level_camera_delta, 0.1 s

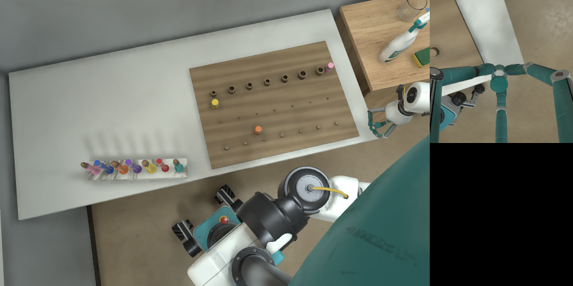R 603 1140 364, 0 100 0, 79 0 -61, 16, tips 0 -17 198, 10 6 199, -12 7 199. Base. Camera 1212, 0 97 26, 100 0 0

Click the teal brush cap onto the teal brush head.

R467463513500500500485t500510497i489492495m510492496 B500500500
